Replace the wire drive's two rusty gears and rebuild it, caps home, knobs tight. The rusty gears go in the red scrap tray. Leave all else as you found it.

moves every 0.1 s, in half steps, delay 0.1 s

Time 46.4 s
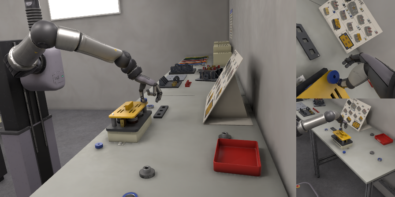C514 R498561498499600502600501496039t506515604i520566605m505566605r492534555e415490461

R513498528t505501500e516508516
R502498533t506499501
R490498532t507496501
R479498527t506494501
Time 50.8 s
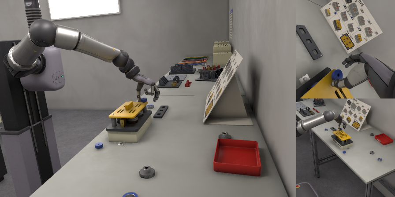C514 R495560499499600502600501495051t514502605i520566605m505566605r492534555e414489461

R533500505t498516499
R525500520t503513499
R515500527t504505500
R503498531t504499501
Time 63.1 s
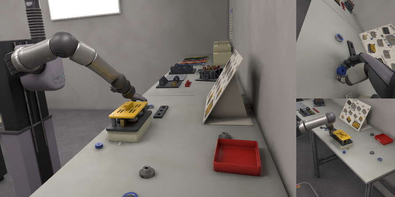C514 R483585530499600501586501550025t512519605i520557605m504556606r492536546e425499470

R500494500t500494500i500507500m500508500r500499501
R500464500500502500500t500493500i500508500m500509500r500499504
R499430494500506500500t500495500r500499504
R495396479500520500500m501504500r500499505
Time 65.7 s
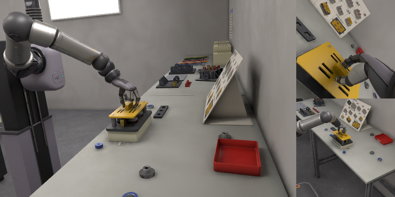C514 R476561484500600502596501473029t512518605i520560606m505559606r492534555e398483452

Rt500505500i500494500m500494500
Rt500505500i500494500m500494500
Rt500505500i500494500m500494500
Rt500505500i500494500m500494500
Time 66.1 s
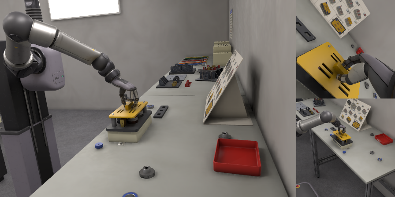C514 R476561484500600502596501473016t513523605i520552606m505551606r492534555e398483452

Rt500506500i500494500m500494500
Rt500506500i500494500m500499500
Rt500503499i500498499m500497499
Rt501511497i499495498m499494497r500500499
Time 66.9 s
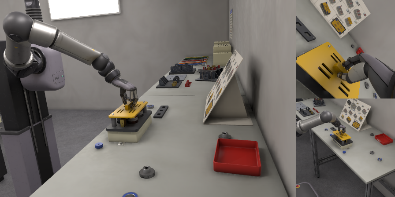C514 R476561484500600502596501473009t512527604i519548605m505548606r492534553e399483452

Rt502520492r500500498
R499496502i499490496r500500498
R499492502
R499488502r500500498
R499484502
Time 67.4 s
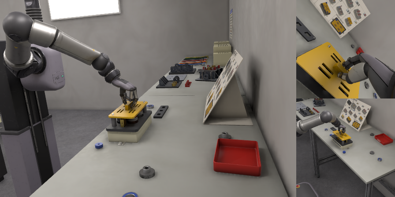C514 R476560484500600502596501473009t512527604i520548605m505548606r492534550e398482451

R499480502
R499474502r500501498
R499470502
R498466503
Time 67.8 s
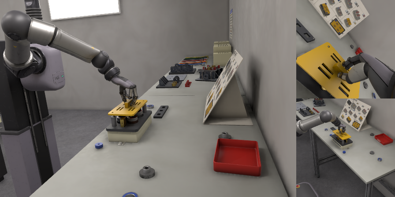C514 R476557484500600502596501473009t512527604i520548605m505548606r492535548e397481452

R499458502
R504446498t502520493r500501499
R527448489e497492505
R562466479
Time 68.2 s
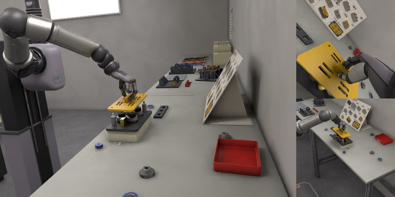C514 R476550484500600502596501473009t513527604i520548605m505548606r492536547e395478452

R595498470
R614530464500498500500
R615558462
R608580465e588568530
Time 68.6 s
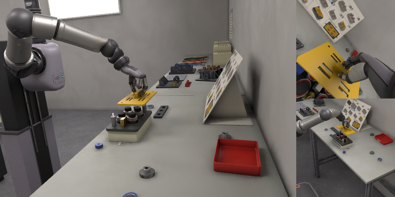C514 R488549479499600502596501473009t513527605i520548605m505548606r492536547e402481455

R595598470e582580532
R579616476e575588532
R559620484499498497500e562586530
R537614491e548578525
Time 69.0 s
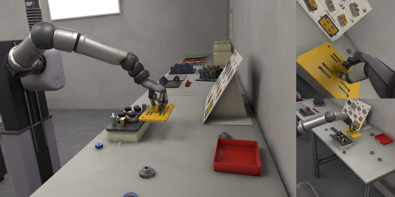C514 R507567473499600502596502474009t513527605i520548605m505548606r492536547e418496462

R521594497
R507568500
R502540501
R499518502
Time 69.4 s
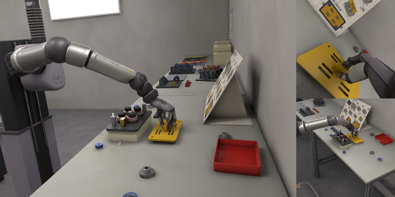C514 R511581472500600502597501475009t513527605i520548605m505548606r492536547e422504464

hold
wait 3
R498502503t501511497i499495498m500495498
Rt500499500i500499500m500499500
R499502502t500499500i500502500m500501500
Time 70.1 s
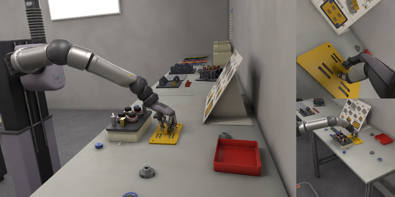C514 R511584472500600502597500475009t513526605i520548605m506548606r492536547e423505465

Rt500498500i500503500m500503500
Rt500497500i500504500m500504500
R497494501500498500500t500493500i500508500m500509500r500499502
R493466503500492500500t500487499i500513500m500514499r500499504
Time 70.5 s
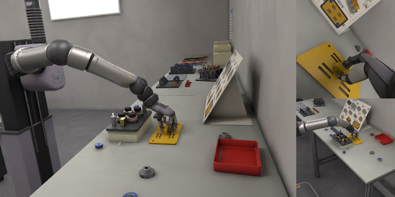C514 R511584472500600502597500475019t512522605i521553605m506553606r492536547e423505465

R483432503500484500500t500490499r500500505
R462402503500466500500t500496500m500506500r500499505e445450449
R435392504500448500500i499502500r500499504e418450428
R407398505500436500500r500499504e396462415
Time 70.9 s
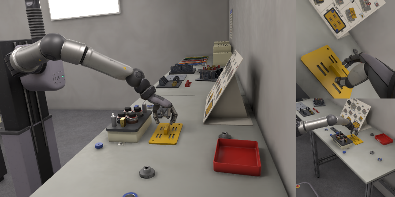C514 R507574472500600502599501486038t512513604i521564605m506564605r492535552e419500461

R389412507500432500500t500501500e384480414
R377436511500430500500e379502418
R376462513500432500500e386520430
R397496510500440500500
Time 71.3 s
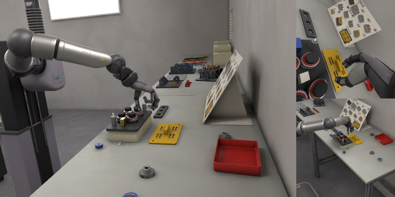C514 R487560473500600501596500529037t512515605i520564605m506564605r492534555e396496444

R427524508502454501500
R459538506501472503500
R482538505501486503500
R493526503
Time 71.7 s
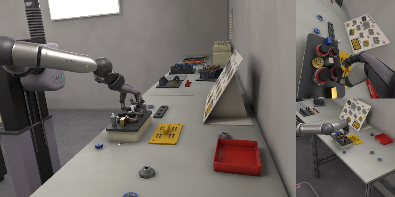C514 R478564474499600501588500548037t512515605i520564605m506564605r492534556e390501440

hold
R499504502
hold
hold
Rt500504500i500496500m500495500
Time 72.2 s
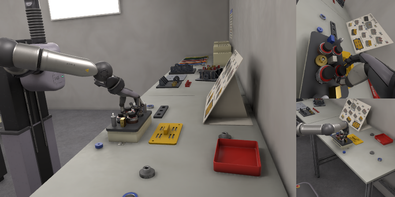C514 R478566474498600501588501548037t512515605i520564605m506564605r492534556e390502440

Rt500505500i500495500
Rt500505500i500495500m500494500
Rt500505500i500495500m500494500
Rt500504500i500495500m500497500
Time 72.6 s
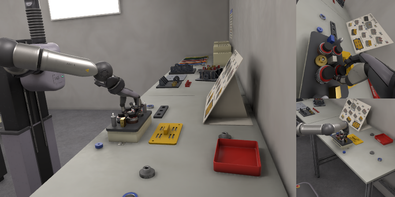C514 R478566474498600501588501548026t513520605i520559606m506559606r492534556e390502440

Rt500505500i500497500m500500499
Rt500501500m500498499
Rt501508498i500495499m500493498r500500499
Rt501515495i499491497m499489497r500500497
Rt501515495
hold
Rt501515496i499492498r500500498
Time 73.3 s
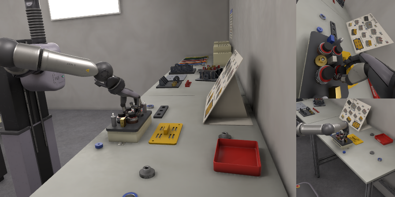C514 R478567474498600501588501548021t513523604i520556605m505556605r492534552e390502440

Rr500500498
R499496502t501516495r500500498
R499494502i498491498r500500498
R499492502i498491497m500490496r500500498
Rt501517494r500500498
R499490502t501519494i499489497m500489496r500501498
R499488502
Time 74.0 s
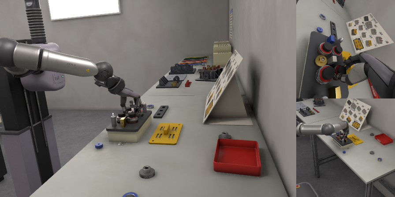C514 R478566474498600501588501548020t513523604i520556605m505556605r492534549e390502440

Rr500501499
R499488502r500501499
R498494503
hold
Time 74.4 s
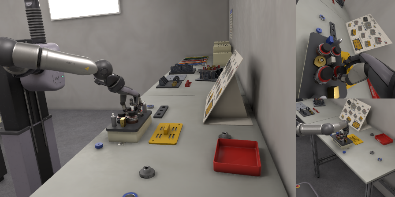C514 R478565474499600501588501548020t513523604i521555605m505556606r492536547e390501440

hold
hold
hold
R499482497t501516495i498492498m500491497
R500468486t501514496i498493498m500492497
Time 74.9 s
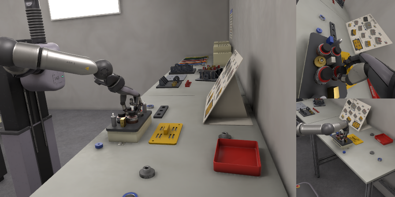C514 R478564474498600501588501548020t513523604i521555605m505556606r492536547e390501440

R503468456t501512496m500493497
R503484425t500511497i498494498
R505508397500502500500m500494498
R506528384t501511497i499495498
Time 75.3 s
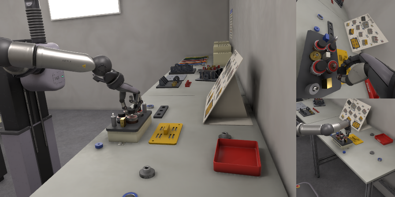C514 R478561466498600501588501548021t512522604i520555605m505556605r492536547e388501440

R509546380t501510498m500495499
R508558385498502499500i500496499
R507574396
R504584411498504499500
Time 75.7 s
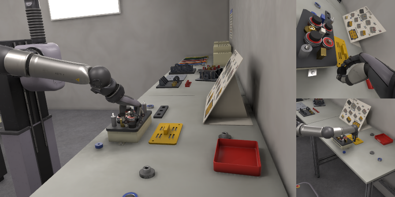C514 R480570444498600501588501547021t512522604i520556605m505556606r492536547e389508439

R503584439
R500576464
R498558484
R496540495e505528503
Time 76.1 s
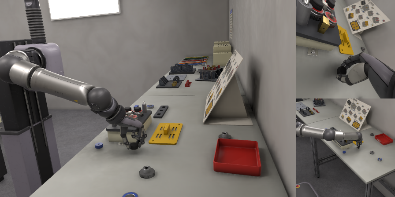C514 R480583436499600501589501546021t513522604i520556605m505556606r492536547e393515440

R497522501
hold
hold
hold
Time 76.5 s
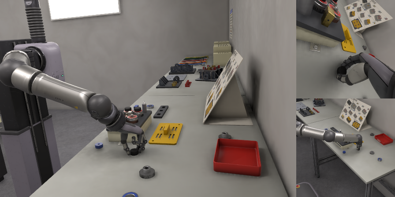C514 R480586435499600501589500546021t513522604i520556605m505556606r492536547e393517440

hold
Rt500505499i499498499m500498499
R497500501t499500500i500500501m500499500
Rt500498500i500502500m500501500
R498494503t500497500i500503500m500503500
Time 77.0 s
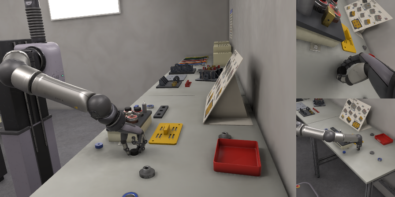C514 R480586435499600501589500546023t512521605i520557606m505557606r492536547e393517440

R498468506t500496500i500504500m500504500
R497434515500498500500t500494500i500506500m500508500r500499502
R495406543500492500500m500505500r500499504
R490400575500486500500t500497500r500498505
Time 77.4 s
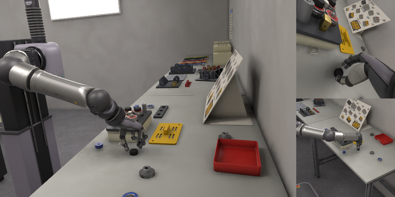C514 R480578437499600501588500547035t512515605i520563605m505564606r492535549e391513439

R485410604500482500500r500499505
R480424619500480500500r500499504
R480440629500478500500r500500503
R483450636502478501500e498476503
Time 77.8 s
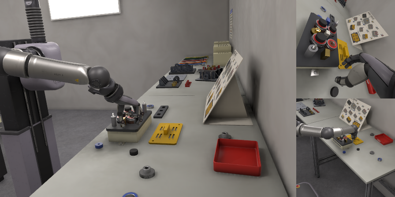C514 R477565455499600501583500556037t512514605i520564605m505564606r492534554e386506438

R485462640502478501500e510480507
R486472642502478501500e519480511
R484482641500478500500e529478515
R485496637500478500500e537480517
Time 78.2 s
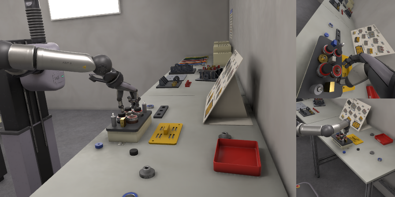C514 R475560476499600501576500565037t512514605i520564605m505564606r492534555e388503439

R486514614500482500500
R490528583500486500500
R492538548
R495536521
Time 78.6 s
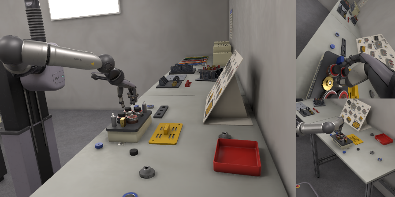C514 R473563494499600500569501573037t512514605i520564605m505564606r492534555e395500443

R497524508
hold
hold
hold
